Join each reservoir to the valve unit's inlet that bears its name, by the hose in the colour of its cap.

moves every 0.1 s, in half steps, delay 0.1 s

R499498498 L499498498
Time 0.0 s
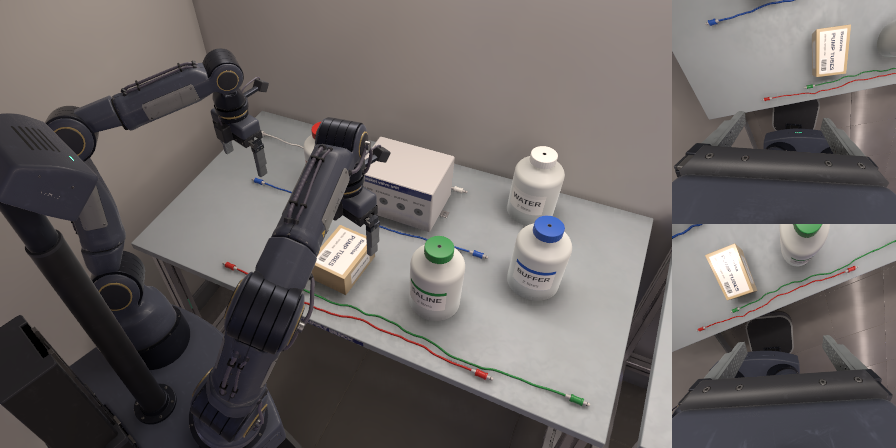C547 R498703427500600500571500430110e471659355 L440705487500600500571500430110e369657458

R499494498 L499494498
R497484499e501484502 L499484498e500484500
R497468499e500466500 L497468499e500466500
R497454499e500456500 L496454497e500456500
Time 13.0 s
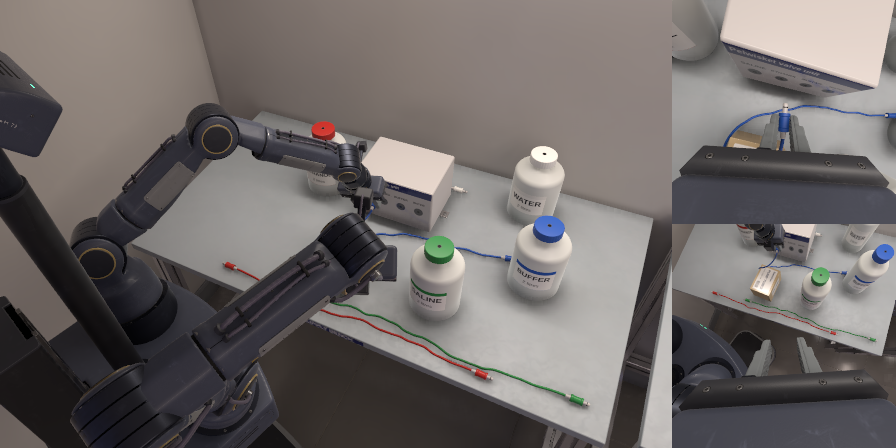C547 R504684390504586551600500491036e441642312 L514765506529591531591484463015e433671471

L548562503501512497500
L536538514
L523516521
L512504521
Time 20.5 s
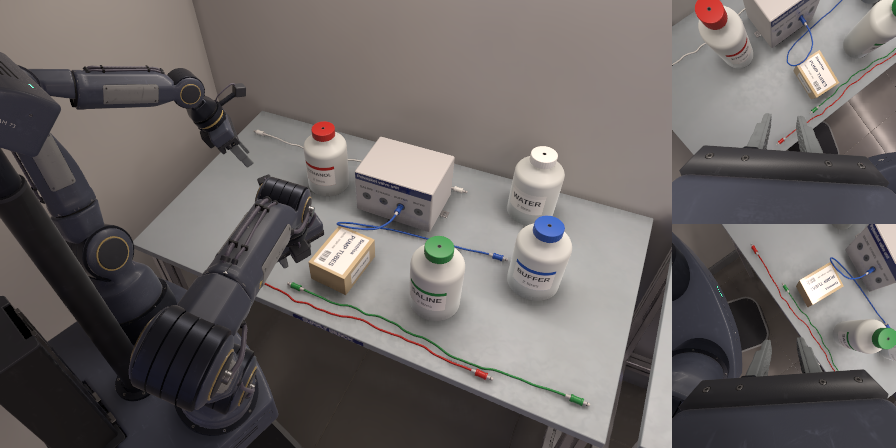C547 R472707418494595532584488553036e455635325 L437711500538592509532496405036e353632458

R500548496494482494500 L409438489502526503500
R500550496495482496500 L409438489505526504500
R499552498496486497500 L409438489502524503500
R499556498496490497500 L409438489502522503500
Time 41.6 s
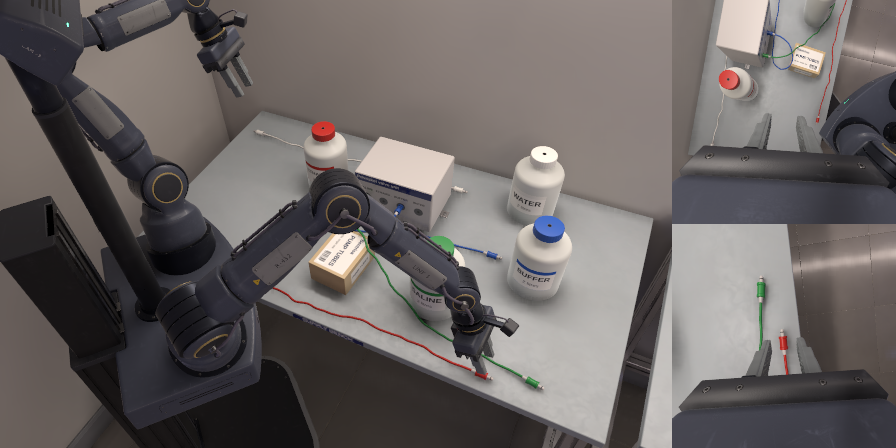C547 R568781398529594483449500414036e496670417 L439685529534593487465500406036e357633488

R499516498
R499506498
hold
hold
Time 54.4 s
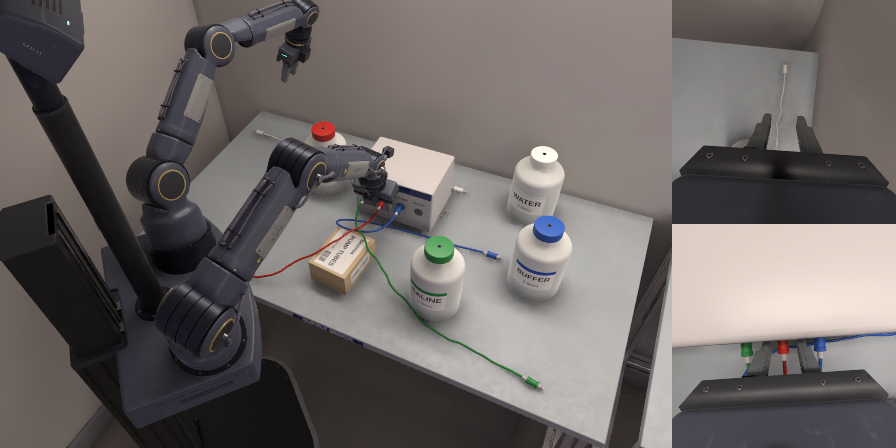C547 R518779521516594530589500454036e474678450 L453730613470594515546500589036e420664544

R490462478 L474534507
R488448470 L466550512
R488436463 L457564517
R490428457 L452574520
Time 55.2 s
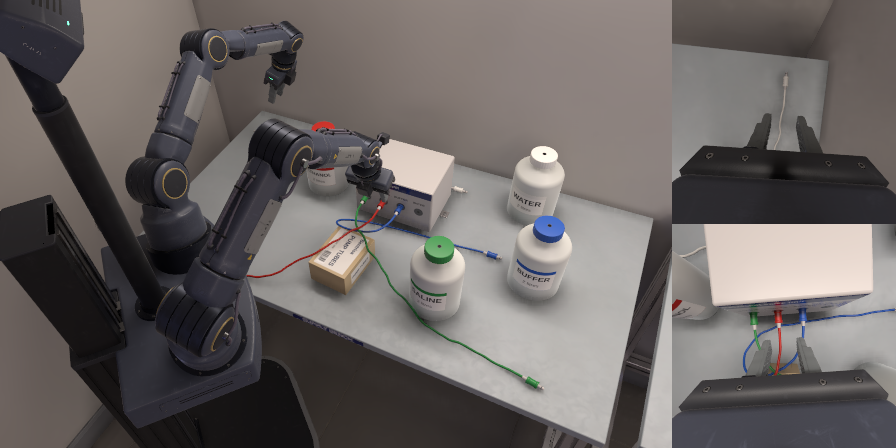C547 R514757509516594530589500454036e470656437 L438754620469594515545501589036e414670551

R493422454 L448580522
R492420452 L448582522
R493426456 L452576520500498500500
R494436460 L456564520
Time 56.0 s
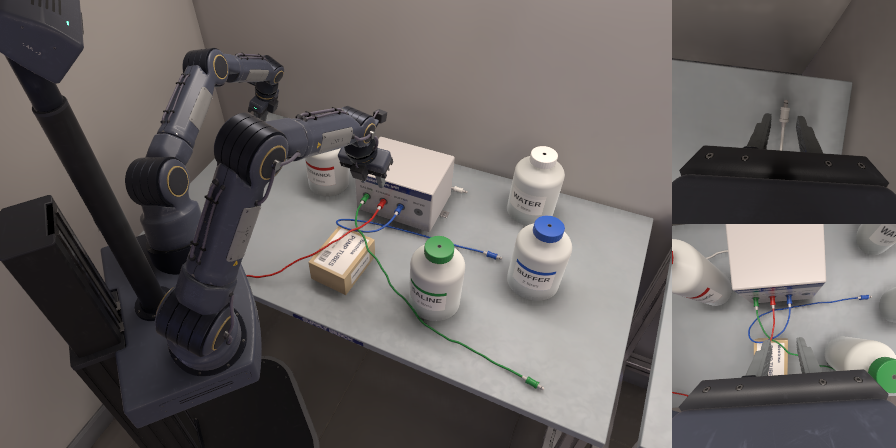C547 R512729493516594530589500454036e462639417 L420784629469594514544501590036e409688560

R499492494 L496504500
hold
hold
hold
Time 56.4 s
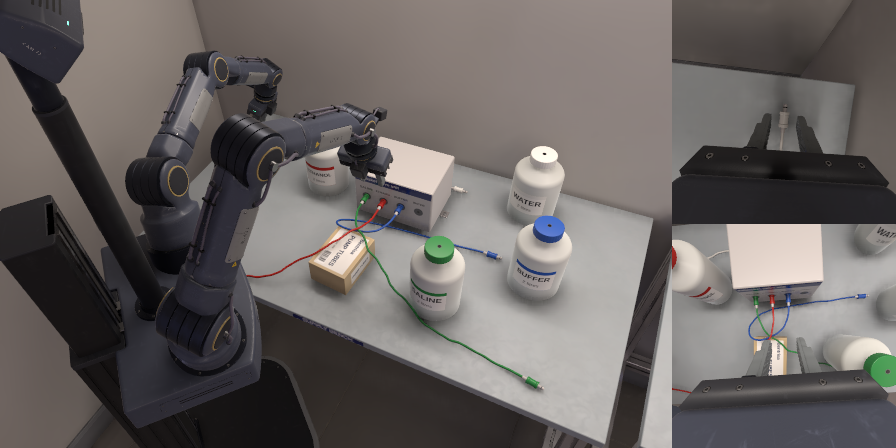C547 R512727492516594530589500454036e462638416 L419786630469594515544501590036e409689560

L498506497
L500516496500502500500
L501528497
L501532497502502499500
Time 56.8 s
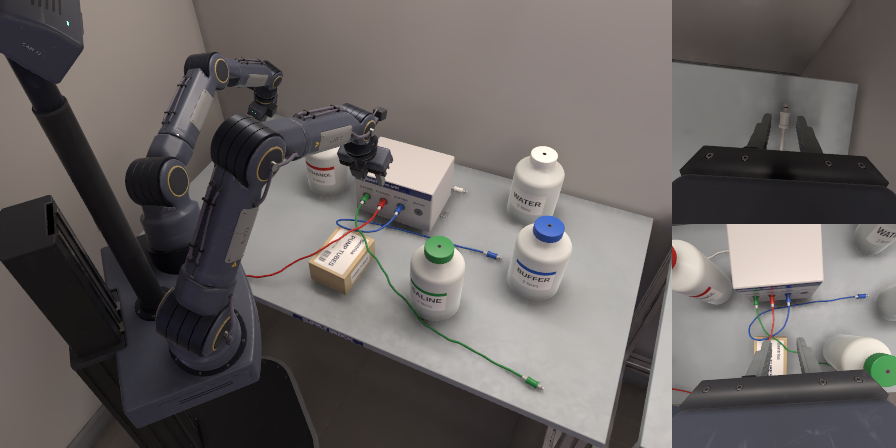C547 R512727492516594530589500454036e462638416 L419788630469594515545501589036e409690561

L499528498502502499500
L499520498
L499510498500502500500
L500504496
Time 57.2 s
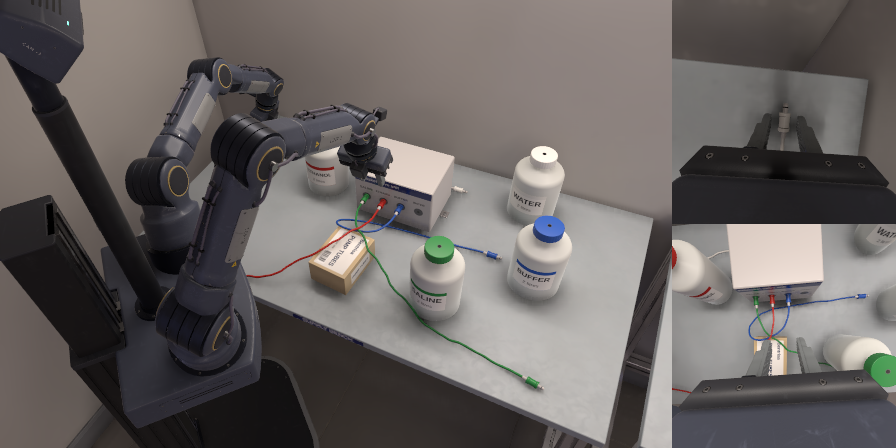C547 R512727492516594530589500454036e462638416 L419794630470594516546500589036e410695561

hold
hold
L501500497500500500464
hold
hold
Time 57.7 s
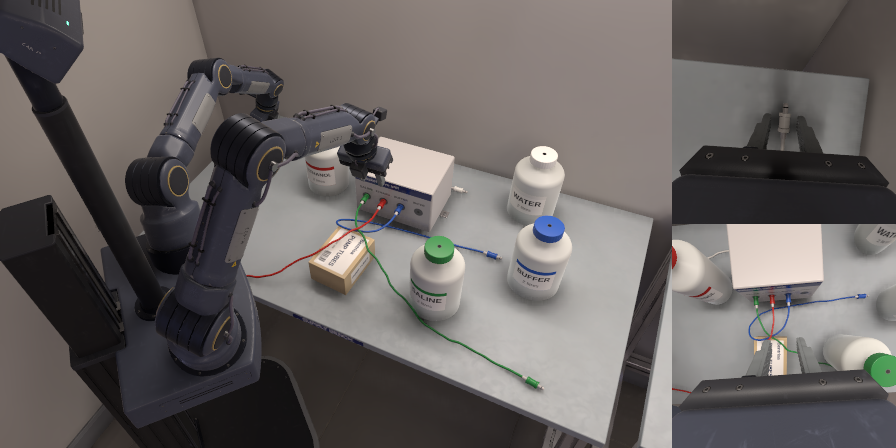C547 R512727492516594530589500454036e462638416 L419795630470594516546500589035e410695561

hold
hold
L497500495
R499498494 L497496495
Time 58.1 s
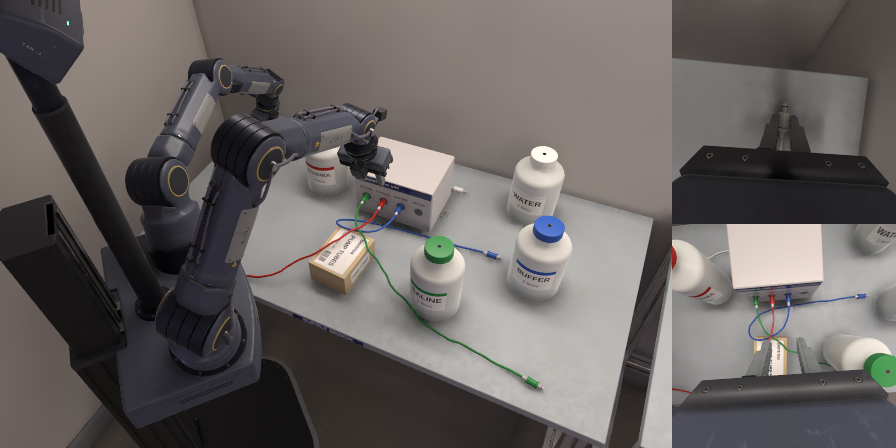C547 R512728492516594530589500454036e462638416 L420795630470594516546500589015e410695561

R495492480e491494491 L499482489
R494484460 L502464483
R489472440 L507448464e492440486
R488466422502496499500 L512442440
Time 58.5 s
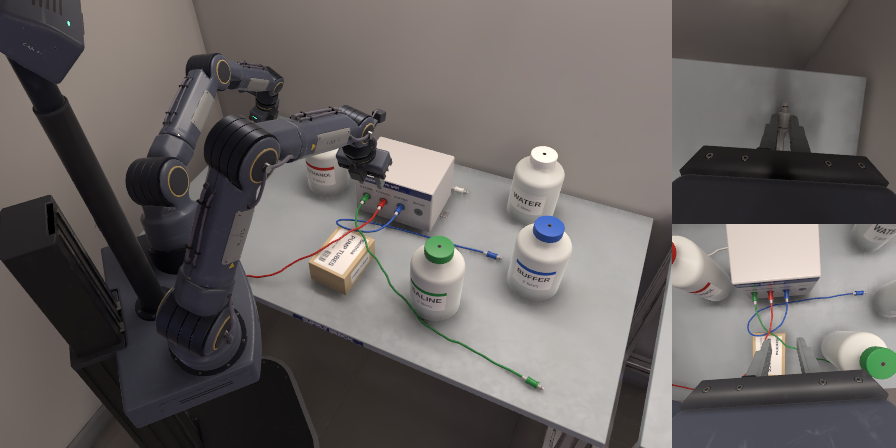C547 R511725487516594530589500454036e460637413 L420790628470594516546500589015e410691560

R487460407503492498500 L517438420500502500500
R485458399506490499500 L522438408500504500500
R483456395506490499500 L521442401498506501500
R483456395506488499500 L524444400498508501500
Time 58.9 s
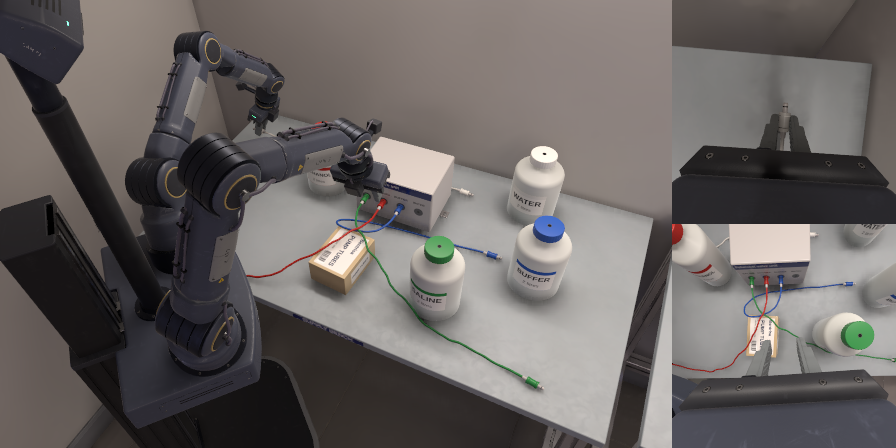C547 R508717467515593534591500459036e455631394 L424778611470594517548499588015e409672554

R483456395506488499500 L522446400500510500500e492428452
R484454394506488499500 L524444400500514500500
R484456397505488497500 L522446400498516501500
R483456395505488497500 L524446400498518501500
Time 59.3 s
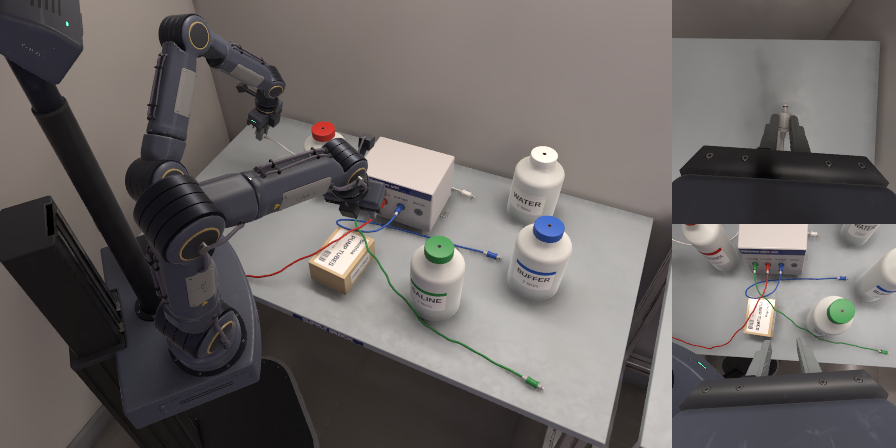C547 R505708446513591540594501467036e446629372 L429767590472594520556499583015e408656543

R483456395506488499500 L524448400498518501500
R484454394506488499500 L524448400500518500500
R484454394506488499500 L522446400500518500500
R483454395504488500500 L523446402498518501500
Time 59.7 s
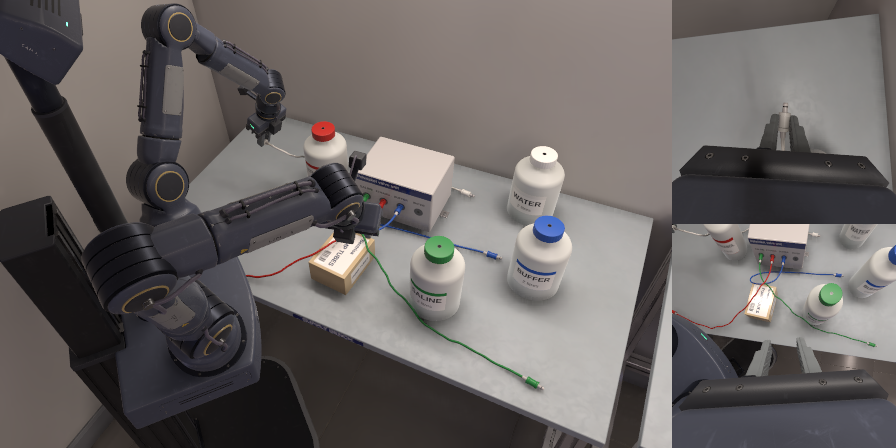C547 R502699424511588545597500475036e433632355 L434756569474594523566499575015e405644531

R484456397504490500500e452526451 L523448402498518501500
R484456397505490497500 L525448401498518501500
R484460406503492498500 L524448400500518500500
R487464420 L524448400499518498500
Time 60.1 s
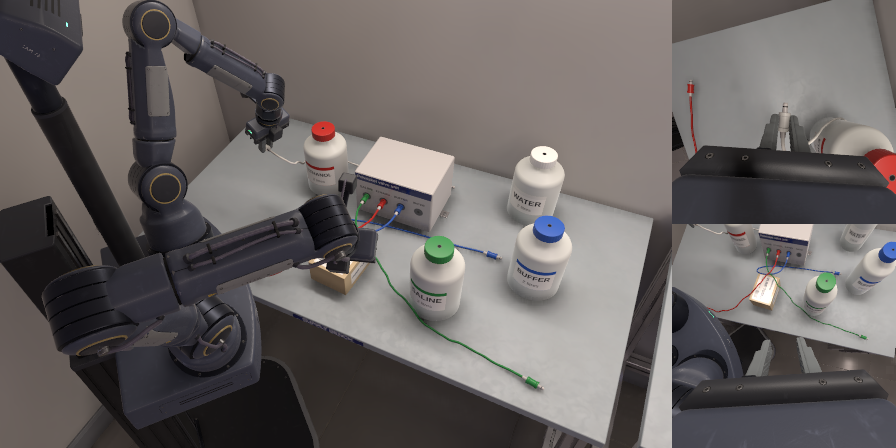C547 R498690403509586550599499483036e422638344 L440745548477594526576500565015e399636521

R491472439501498502500 L522448400497518499500
R493482456 L523450405498516501500
R497488474 L524450404498516501500
R497492486 L525448401498518501500
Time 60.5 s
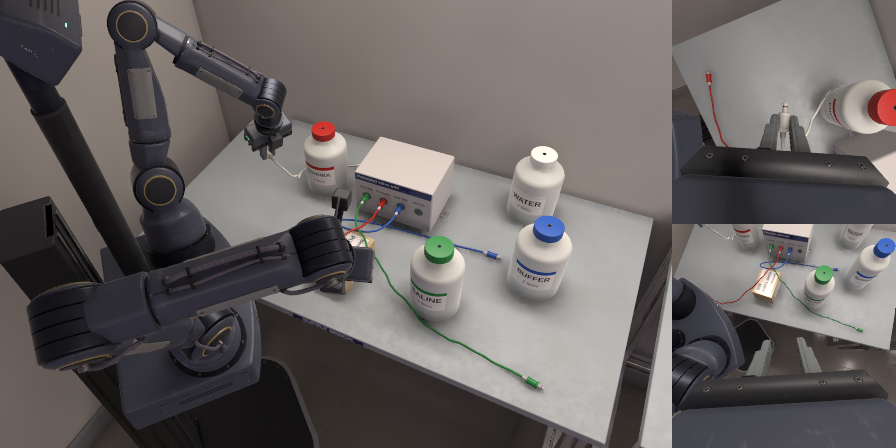C547 R497685391508586551599500484036e417641341 L445734528481594529583500555015e394633514

R497496495 L524448400498518501500
L524448400500518500500
L523450402499518498500e517500497
L525448401497518499500e526500497
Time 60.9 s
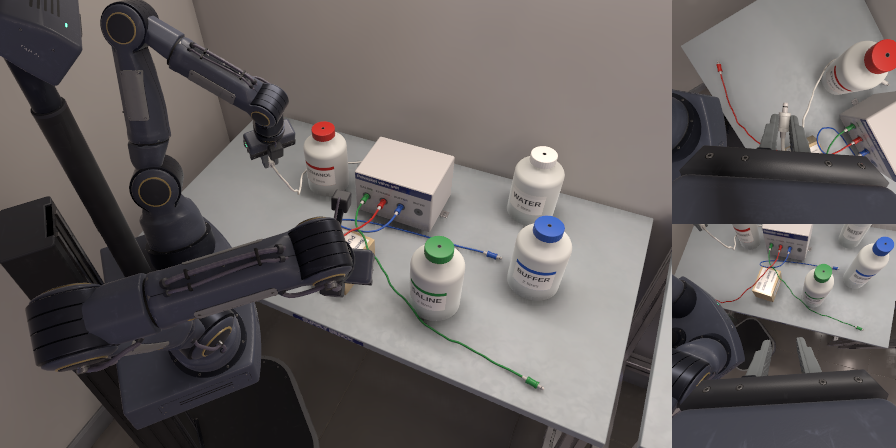C547 R496684390508586551599500484036e416641341 L450723507485594532590500543015e394631511

R498500501 L526448403498518501500
L524450404498518501500
L523450402498518501500
L524448400500518500500
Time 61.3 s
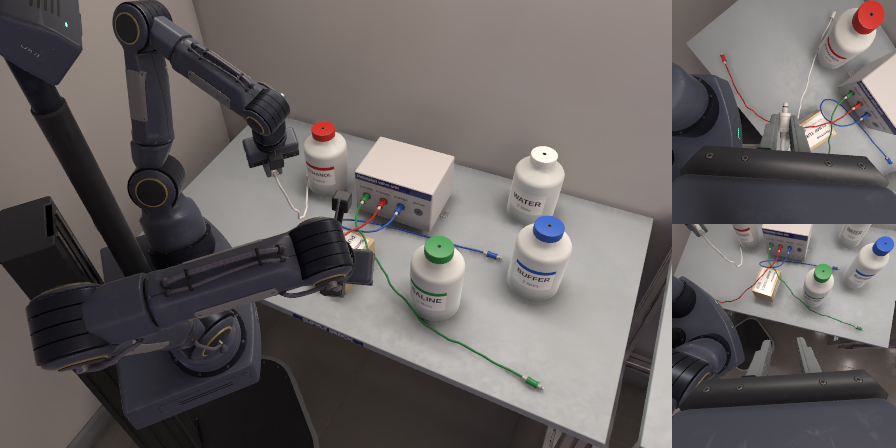C547 R497684390508586551599500484036e416641341 L456712486489594532595500531015e400631509

L524450404500516500500
L524450404499518498500
L523450402497518499500
L525454406500518500500
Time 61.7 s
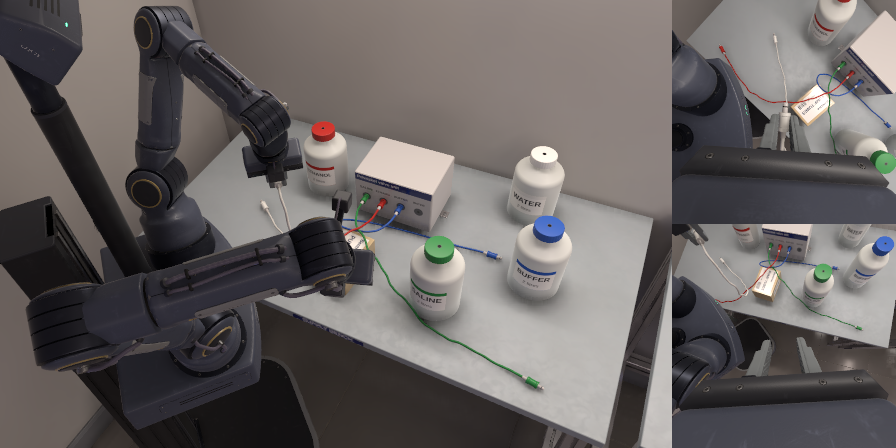C547 R497684390508586551599500484036e416641341 L461702465494594534598500518015e412632503

L538462408500518500500e571518447
L553480418500518500500
L567518460497518499500
L573554507499518498500
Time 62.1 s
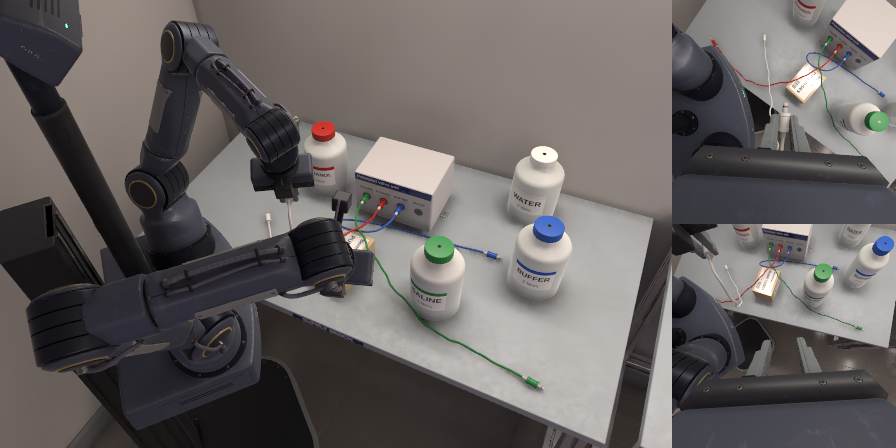C547 R497684389508586551599500484036e416641341 L471696446497594534600501505015e426635492

L571574541499518498500
L565580555499518498500
L561580560499518498500e532526533
L559578561500518500500
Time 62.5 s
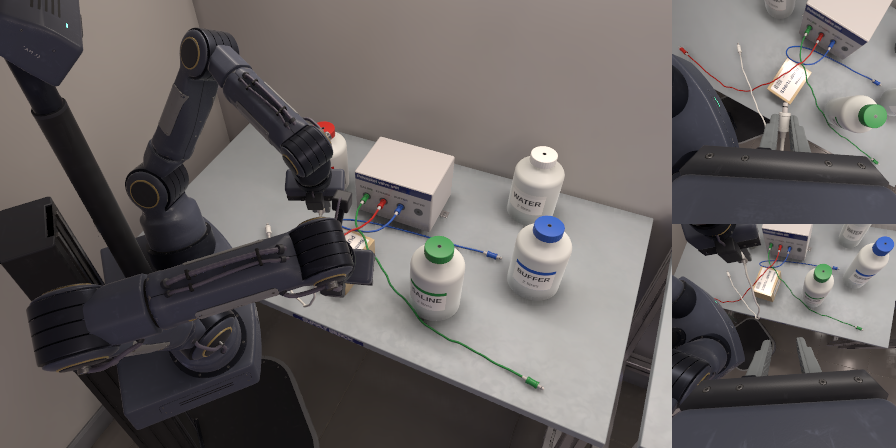C547 R497684390508586551599500484036e416641341 L485711454502594534600500492015e434640492

L559580561500518500500
L558578559499518498500
L557576557499518498500
L557576557499518498500
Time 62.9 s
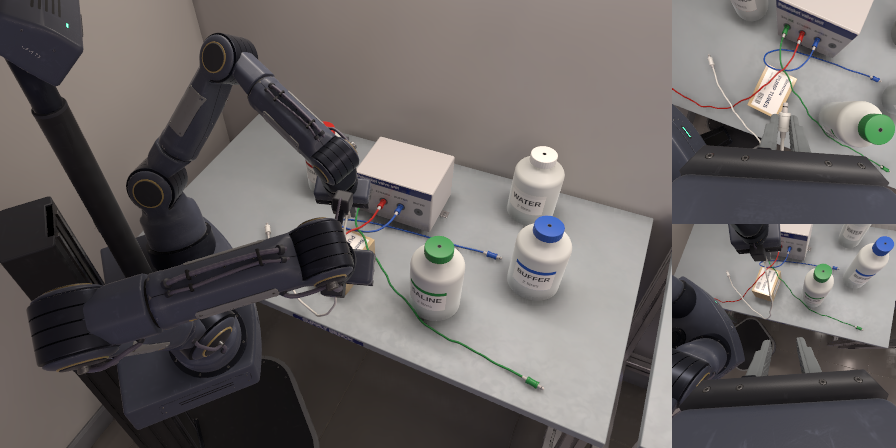C547 R497684390508586551599500484036e416641341 L499728466506594533598501479015e441646498

L557576557499518498500e535544531
L557576557499518498500
L559578556499518498500
L559578556499518498500
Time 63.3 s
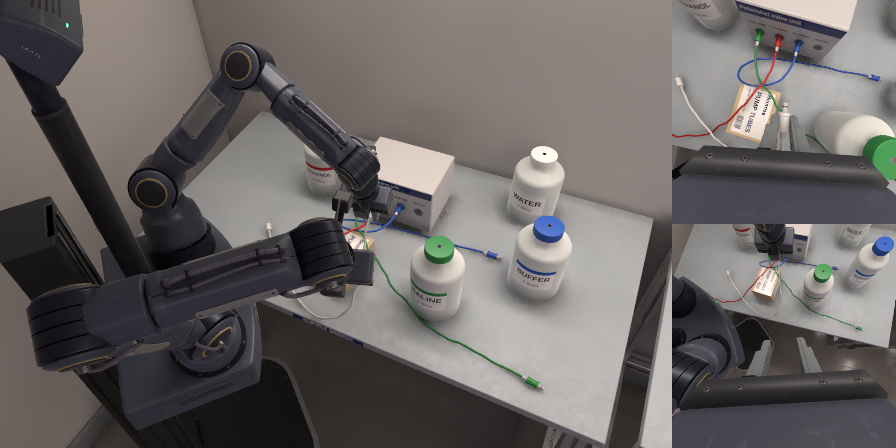C547 R497684390508586551599500484036e416641341 L512745478511594532594501466015e449655504

L557576557499516498500
L557576557500514500500
L560578558502510499500e536568519
L559576556501508497500
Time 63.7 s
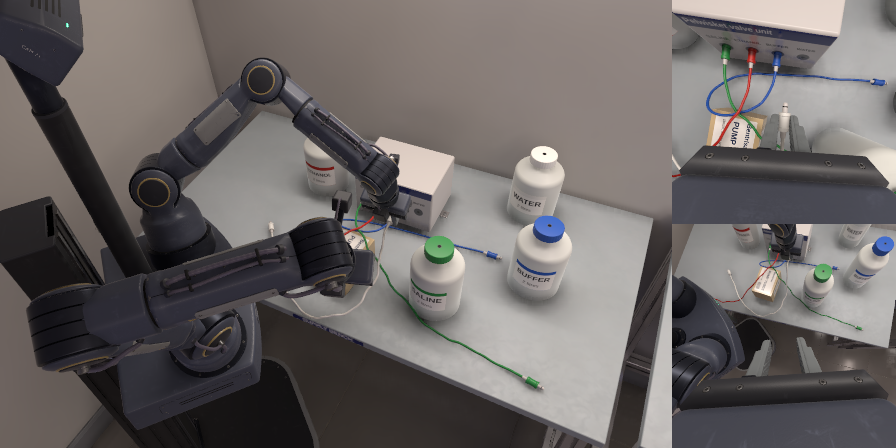C547 R497684390508586551599500484036e416641341 L524761490514594530590501456015e456667508

L552568551
L543558545499502498500
L533544534
L523530524
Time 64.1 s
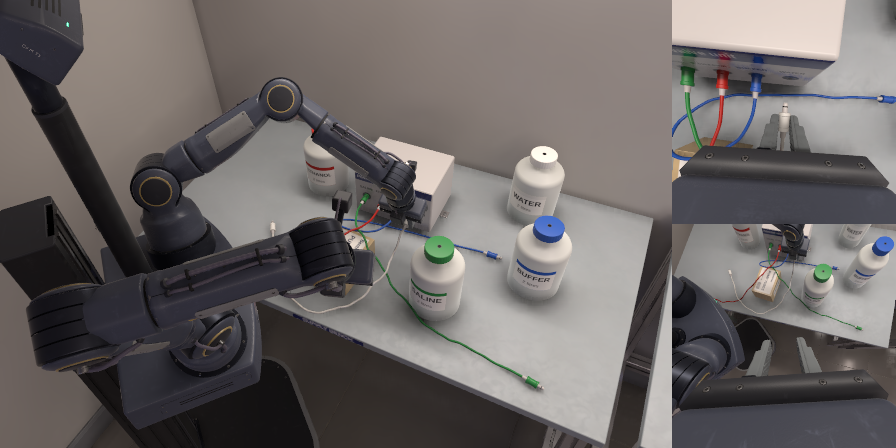C547 R497684390508586551599500484036e416641340 L535775500515594530589500454015e463680510

L512516514
L505508509
L502500503
L498500501
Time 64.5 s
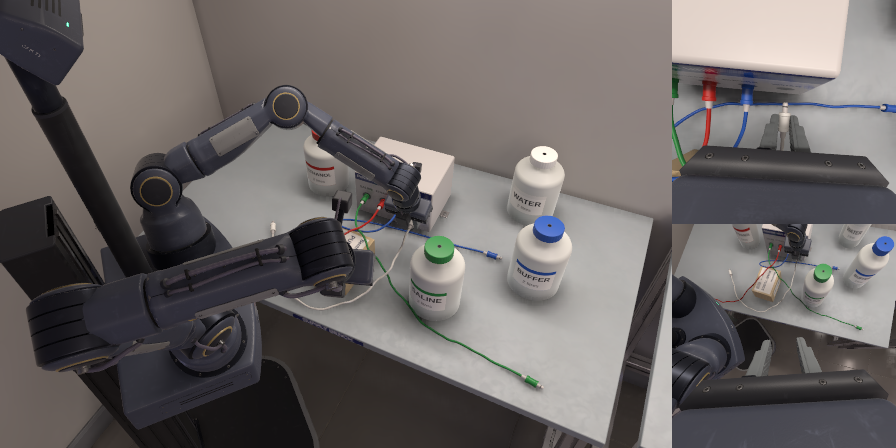C547 R497684390508586551599500484036e416641340 L538779503515594530589500454015e465685510

hold
hold
hold
hold
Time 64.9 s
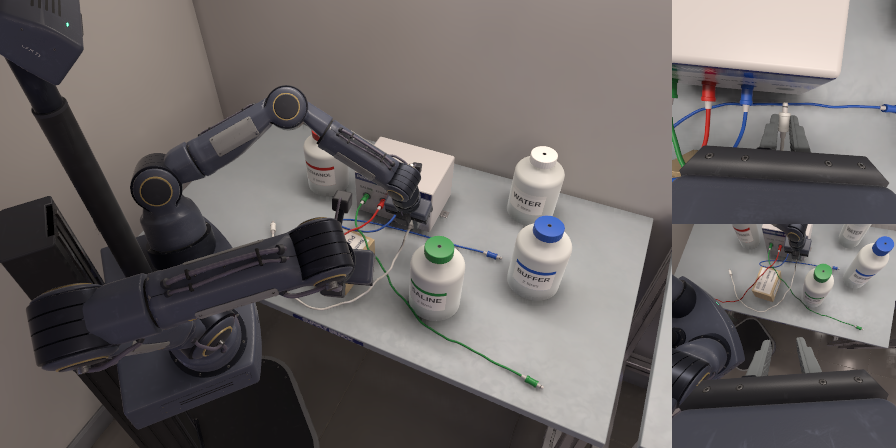C547 R497684390508586551599500484036e416641340 L538779503515594530589500454015e465686510

hold
R495498503 L497498504
R494498506
hold
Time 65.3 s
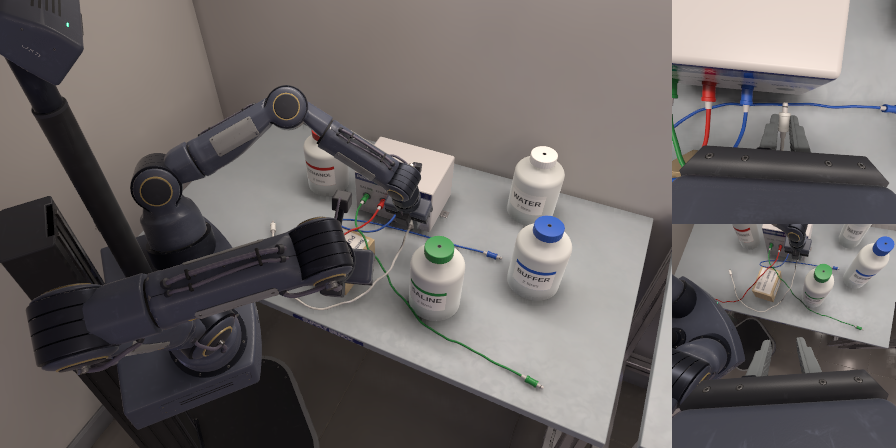C547 R497684390508586551599500484036e416641340 L538779503515594530589500454015e465686510

L497500502
hold
hold
L499498507500502500500
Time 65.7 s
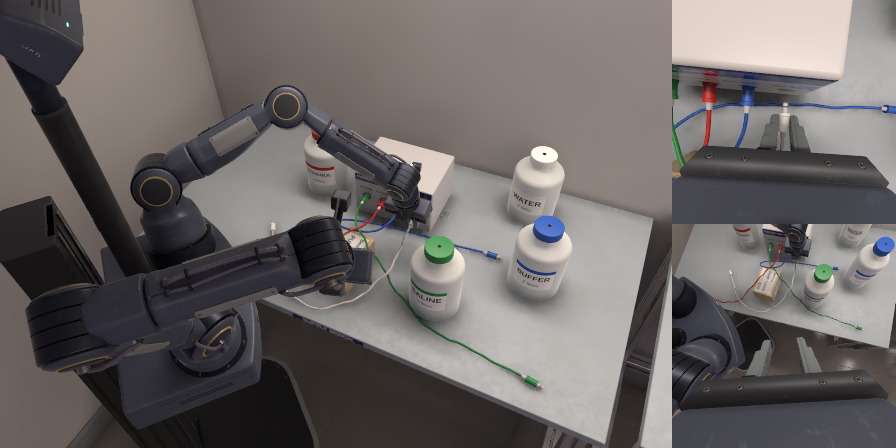C547 R496684390508586551599500484036e416641340 L538779503515594530589500454015e465686510

L502498512
L503498514
L502498512
L504498511
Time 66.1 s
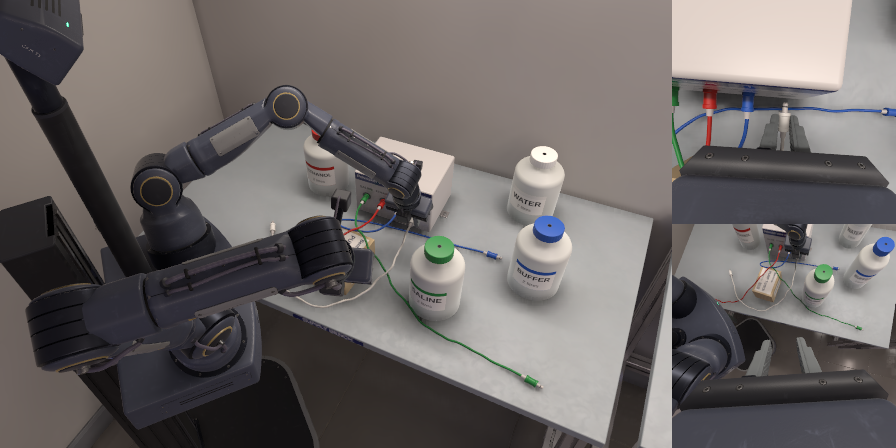C547 R496684390508586551599500484036e416641340 L538779505516594529588500453015e464686511

L503500510
L503500510
L501498511
hold
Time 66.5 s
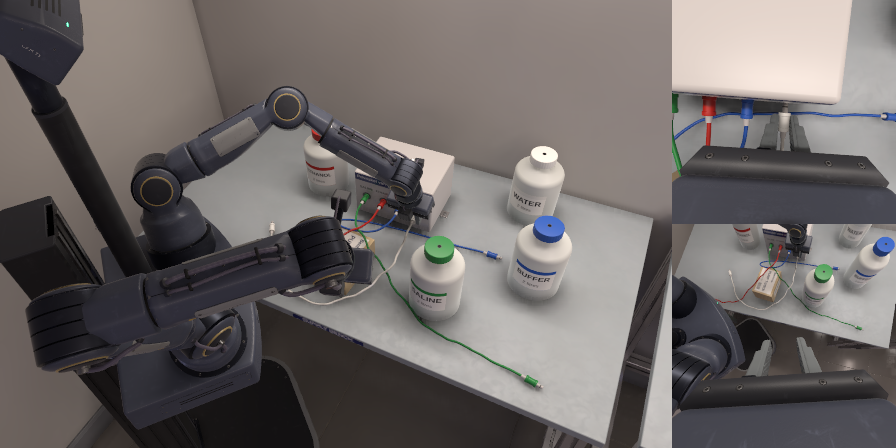C547 R496684390508586551599500484036e416641340 L540779507515594529588500453015e465687512

hold
hold
L502498508
L506498515
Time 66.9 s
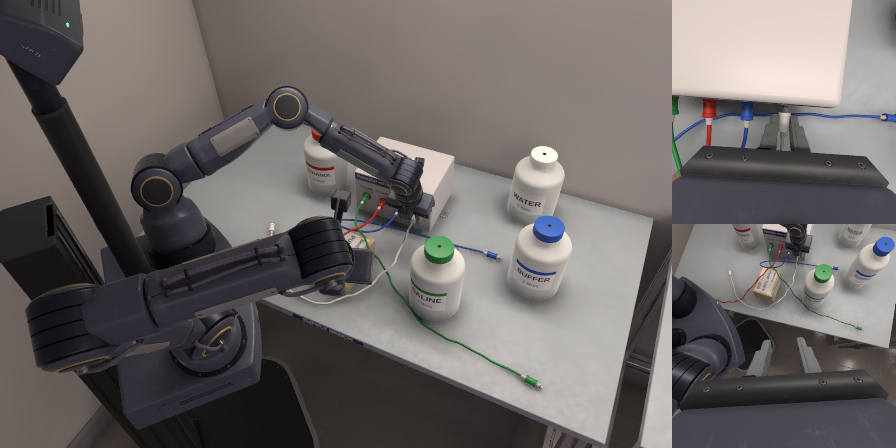C547 R496684390508586551599500484036e416641340 L540779508516594529588500453015e464687512

L506498519
L507498521
L505498518
L507498517
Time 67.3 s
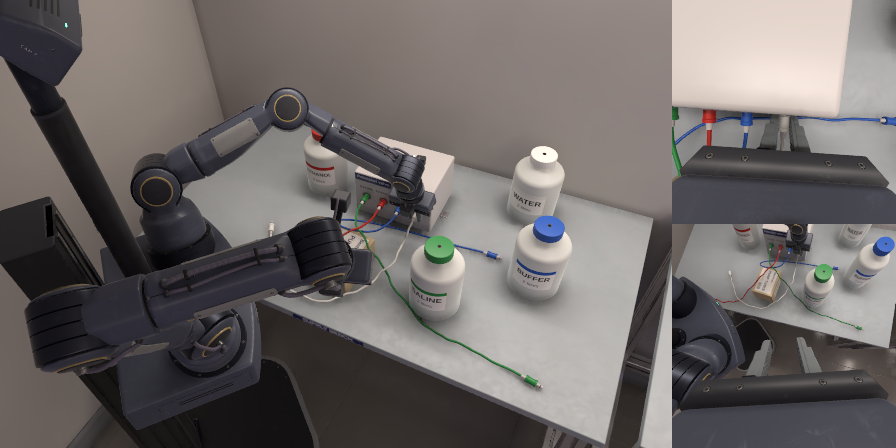C547 R496684390508586551599500484036e416641340 L541779509515595528588500453015e465688512

hold
hold
L501498506
L496498500
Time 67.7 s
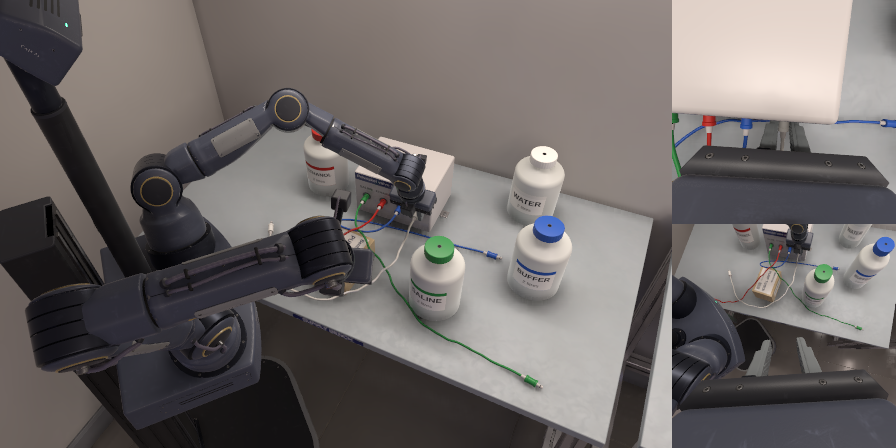C547 R496684390508586551599500484036e416641340 L541779510515595529588500453015e465689512

L495498498
R496498500 L494498497
hold
hold
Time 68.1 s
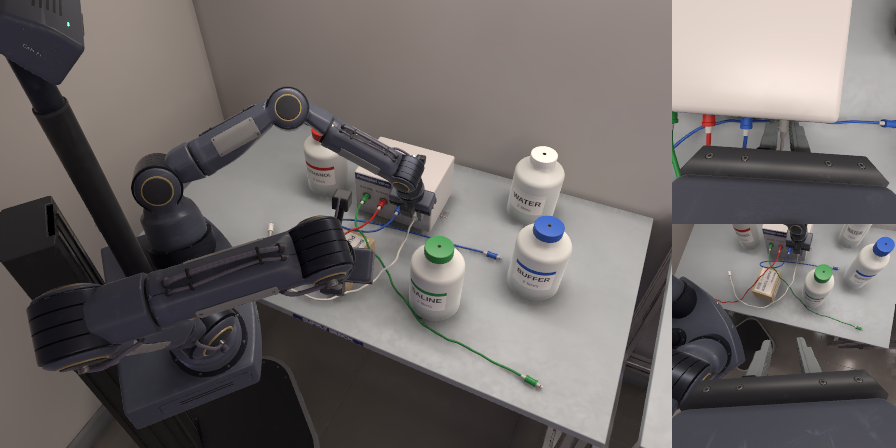C547 R497684390508586551599501484036e416641340 L541779510516594530588500453015e465688512

hold
L497498499500500500500
hold
hold
hold
L498498501
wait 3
L498498501500500500521
hold
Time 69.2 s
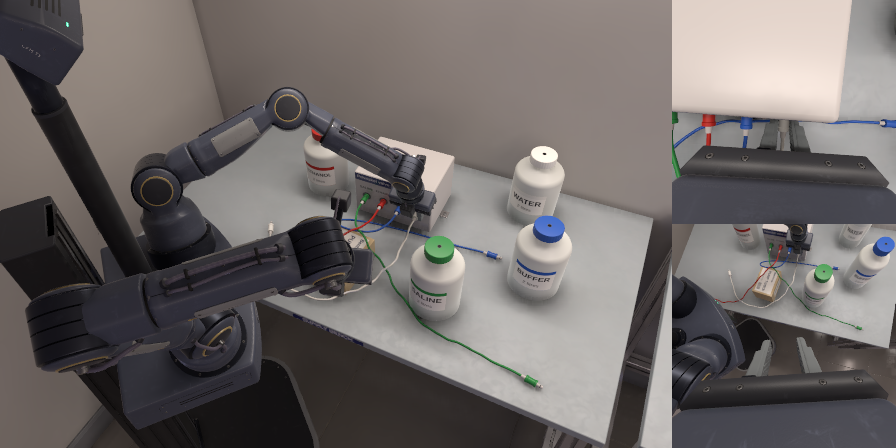C547 R496684390508586551599500484036e416641340 L541779510516594530588500453015e465688512

hold
hold
hold
R499506503 L492490493
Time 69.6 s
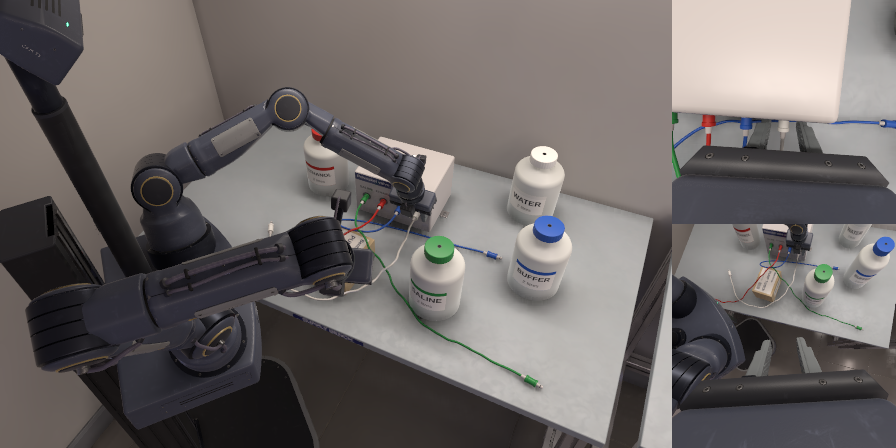C547 R496684390508586551599500484036e416641340 L541779510516594530588500453036e465688512

R504518507 L485474485
R510528510497502499500 L472454483
R514536513497508499500 L457440489
R514536513497516502500 L444430499498506501500
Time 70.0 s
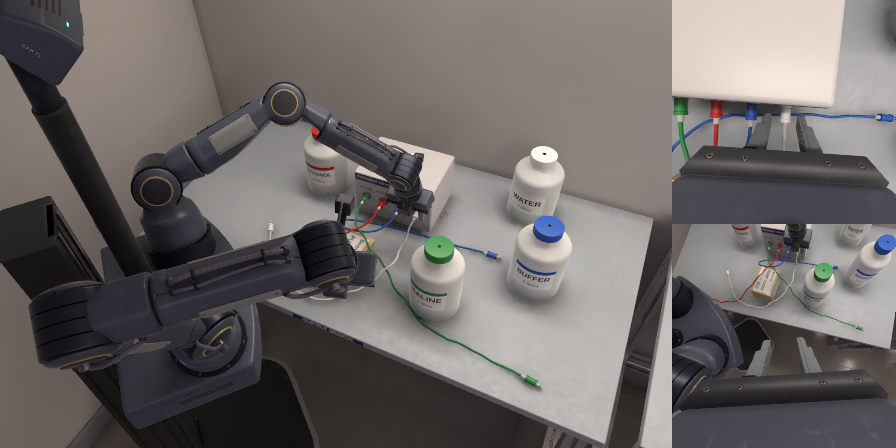C547 R498688391508586550599500484036e417640341 L538774508516594530588500453036e463683512

R510530510495524503500 L435424507499514503500
R509524509493526504500 L432426510501524502500e434428542
R508520507493526504500 L438434512500530500500
R510520506493526504500 L443442513498534501500
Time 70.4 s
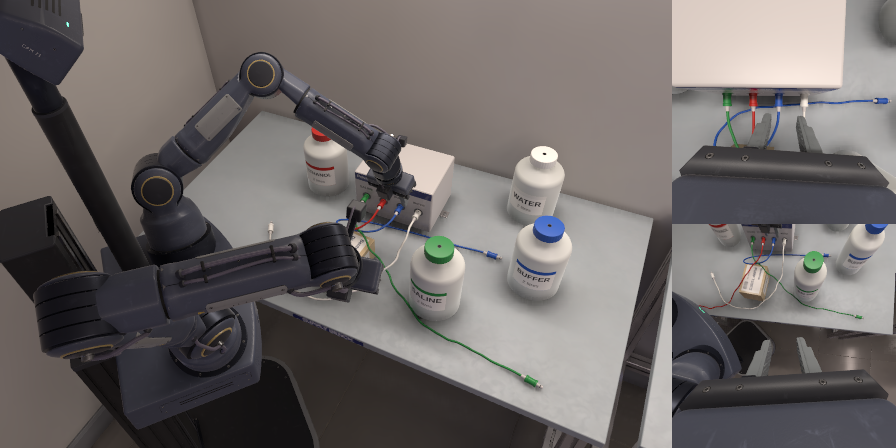C547 R501695393513588546595502469036e418638344 L526759508519594528583500444036e452667518

R507520505494528506500 L443442513499536503500
R507520505494526506500 L442444512499536503500
R507522505493526504500 L442444514500538500500
R507522505493526504500 L443444513500538500500
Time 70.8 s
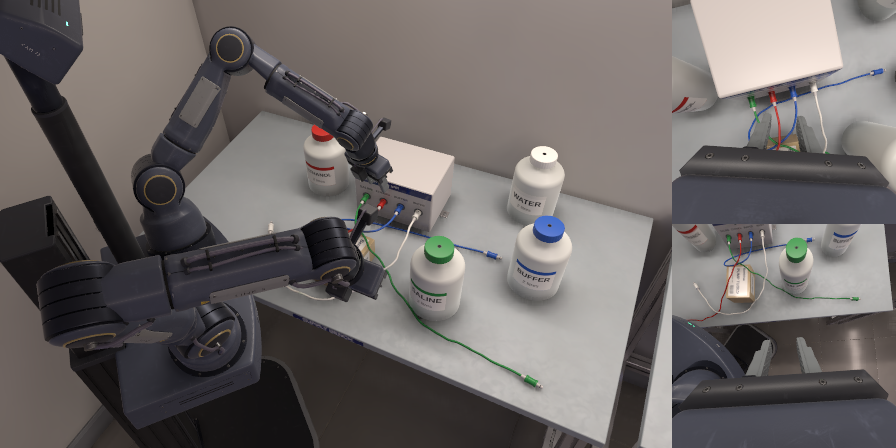C547 R503699394517591538587504451036e419637346 L514747511524594522566501425036e436656526

R506520503493528504500 L443444513500536500500
R508520502493528504500 L442444512498536501500
R507520505493526504500 L442446512499536503500
R507520505493526504500 L443444513499538503500e415476508
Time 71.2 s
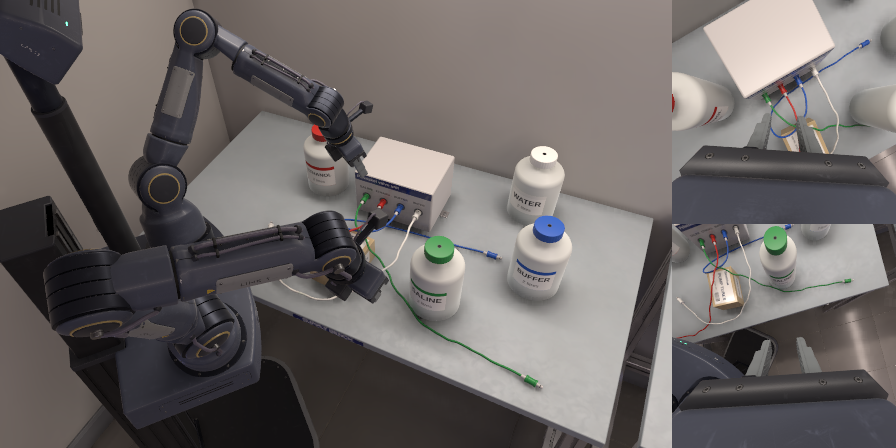C547 R505704395521593530576503435036e421635349 L503736513530594515544500410036e419647530

R506522503494526506500 L443444513500538500500e414478502
R508520502494526506500 L441446513500536500500
R506520503493526504500 L441444513498536501500
R506520503493526504500 L442446512499536503500
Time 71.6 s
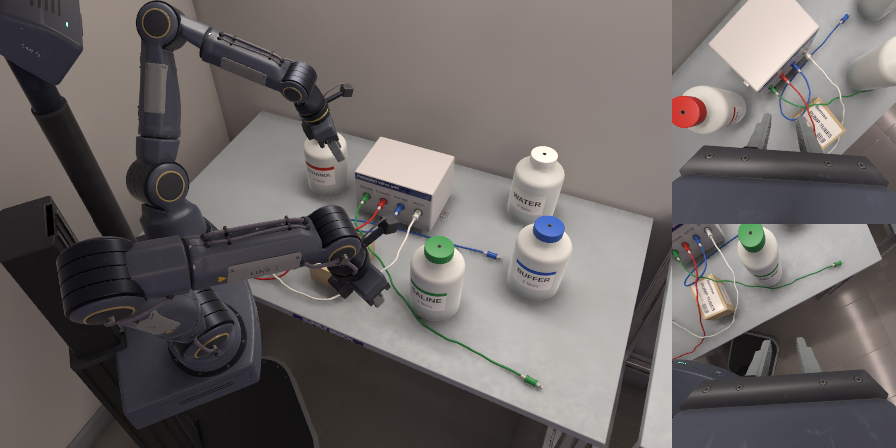C547 R507709396522595521562503421036e425633352 L491724516532594507518501402036e400642529

R507522505493526504500 L441444513501536502500
R506522503493526504500 L441446513500536500500
R505520502493526504500 L441446513498538501500
R506520503493526504500 L441444513498538501500
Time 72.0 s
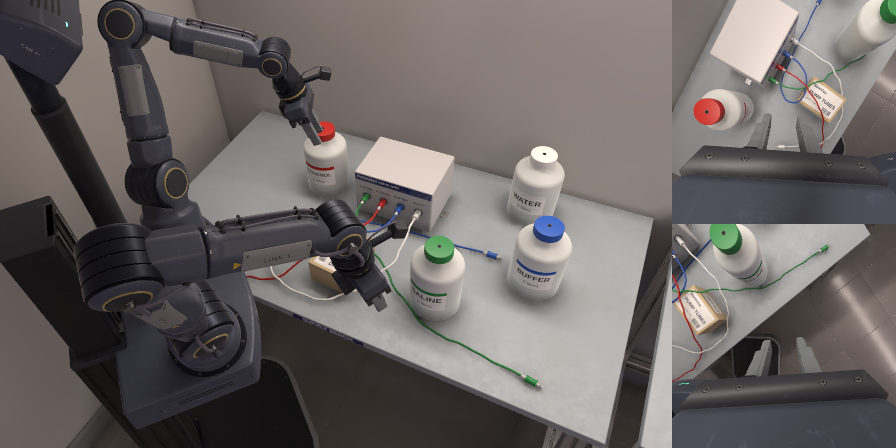C547 R509714397522597512546500411036e430632356 L479713519532595498492501400036e384635520

R507520505494526506500 L441444513501538502500
R506522503494526506500 L441446510501536502500
R505522502493528504500 L440444511500538500500
R506520503493528504500 L438444512498538501500
